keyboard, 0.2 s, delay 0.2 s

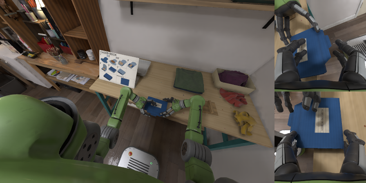R 225 698 365, -63 74 22, 32 -1 95, 126, tips 19 -71 147, 18 72 146, -18 73 146, -18 -74 146. L 114 680 332, 76 59 -27, -53 32 -79, 80, tips 18 48 147, 18 -48 147, -18 -48 147, -18 47 147. Base. Camera 736, 0 79 61, 100 0 0

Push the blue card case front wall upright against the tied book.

R> middle 0 -1 0 L> d1 w1
